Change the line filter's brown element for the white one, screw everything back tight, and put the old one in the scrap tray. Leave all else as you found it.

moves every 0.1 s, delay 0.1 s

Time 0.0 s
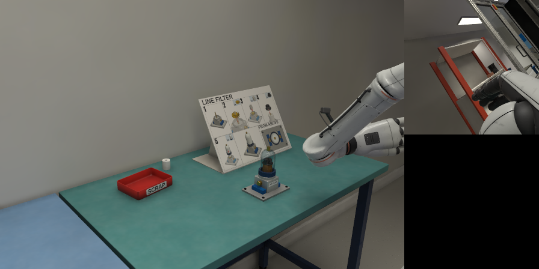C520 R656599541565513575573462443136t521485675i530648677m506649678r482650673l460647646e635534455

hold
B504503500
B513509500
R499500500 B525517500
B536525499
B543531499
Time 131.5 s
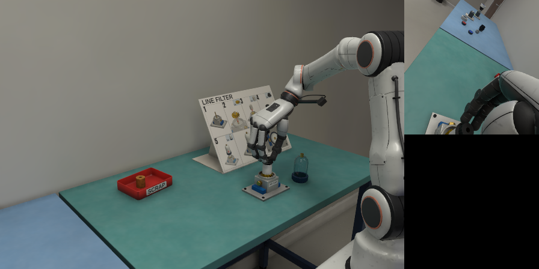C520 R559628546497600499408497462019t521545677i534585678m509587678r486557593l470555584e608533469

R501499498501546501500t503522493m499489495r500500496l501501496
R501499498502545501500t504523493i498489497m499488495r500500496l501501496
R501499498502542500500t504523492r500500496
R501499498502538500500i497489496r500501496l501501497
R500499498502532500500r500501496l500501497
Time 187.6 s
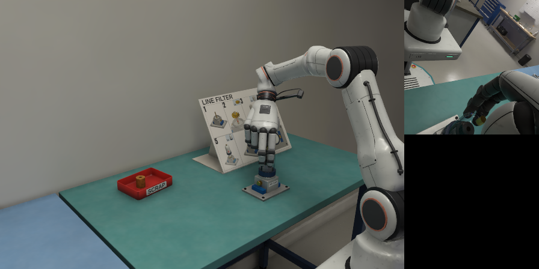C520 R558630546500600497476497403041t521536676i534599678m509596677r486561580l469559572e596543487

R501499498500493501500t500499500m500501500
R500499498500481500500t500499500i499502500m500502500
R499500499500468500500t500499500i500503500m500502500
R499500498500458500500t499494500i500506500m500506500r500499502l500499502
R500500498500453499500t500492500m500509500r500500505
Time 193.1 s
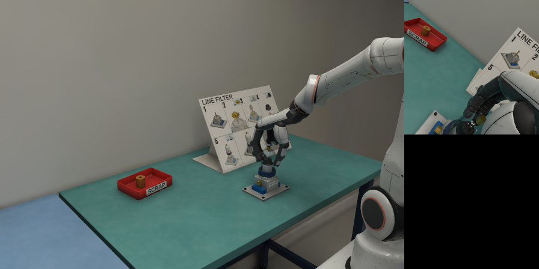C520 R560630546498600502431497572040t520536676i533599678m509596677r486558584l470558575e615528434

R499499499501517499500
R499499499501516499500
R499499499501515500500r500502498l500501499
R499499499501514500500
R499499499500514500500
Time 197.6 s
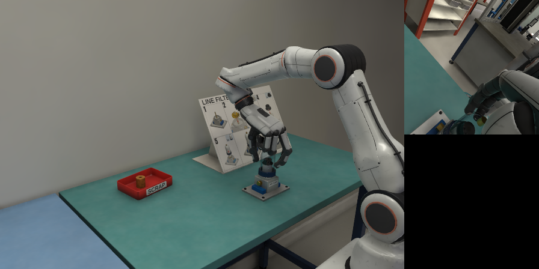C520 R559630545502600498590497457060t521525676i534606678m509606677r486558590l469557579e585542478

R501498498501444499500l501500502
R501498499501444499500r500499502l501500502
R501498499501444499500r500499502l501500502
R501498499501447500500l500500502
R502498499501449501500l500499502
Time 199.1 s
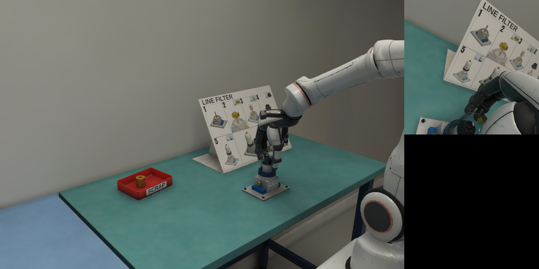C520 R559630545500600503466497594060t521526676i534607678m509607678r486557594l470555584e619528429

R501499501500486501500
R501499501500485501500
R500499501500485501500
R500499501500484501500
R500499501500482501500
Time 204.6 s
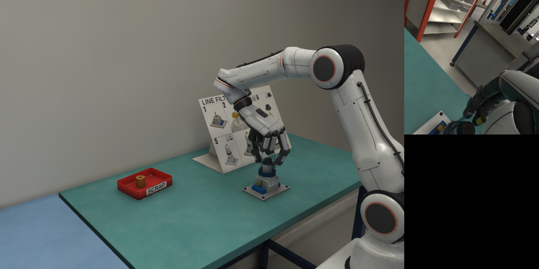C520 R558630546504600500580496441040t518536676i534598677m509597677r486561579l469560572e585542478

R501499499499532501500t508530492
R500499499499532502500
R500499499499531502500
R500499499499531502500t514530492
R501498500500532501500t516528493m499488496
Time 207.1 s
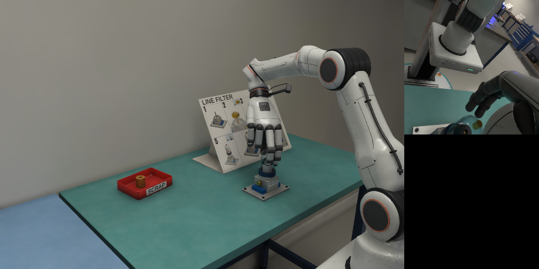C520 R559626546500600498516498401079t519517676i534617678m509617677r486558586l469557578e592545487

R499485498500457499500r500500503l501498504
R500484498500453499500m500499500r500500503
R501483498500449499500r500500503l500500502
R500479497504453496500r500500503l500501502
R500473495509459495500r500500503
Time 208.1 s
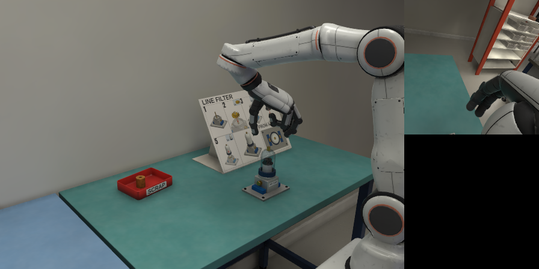C520 R560602543498595530600499507080t521516677i533617678m509617678r486557593l470556584e601529451

R508479487514478503500
R509482488512481504500
R508486490509485504500
R506489493507488503500
R503494496503493502500
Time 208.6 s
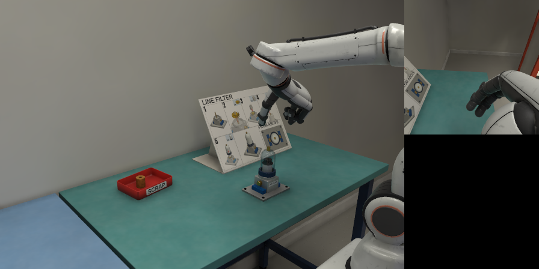C520 R562592538479586547590499543080t521516677i533617678m509617678r486557593l470556584e628529428

hold
hold
hold
hold
R500499501
R500499502
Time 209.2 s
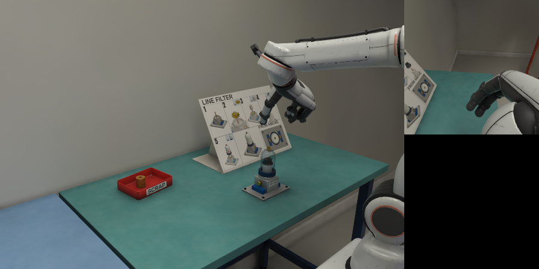C520 R563591537476585547589500546080t521516677i533617678m509617678r486557593l470556584e632531425

hold
hold
hold
hold
hold
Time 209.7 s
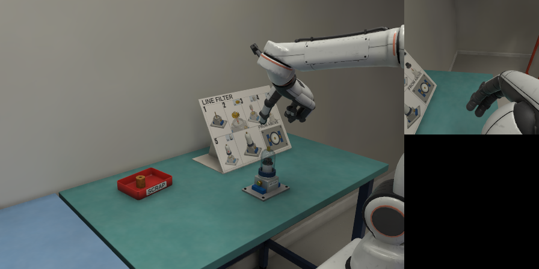C520 R563591538476585547589500546080t521516677i533617678m509617678r486557593l470556584e632531425

hold
hold
hold
hold
hold
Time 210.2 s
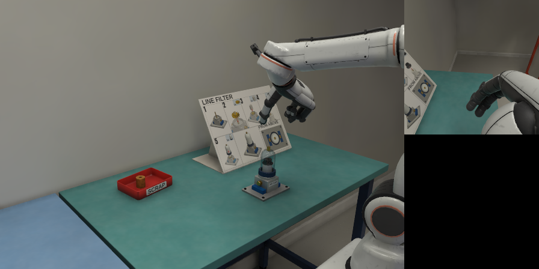C520 R563591538476585547589500546080t521516677i533617678m509617678r486557593l470556584e632531425

done
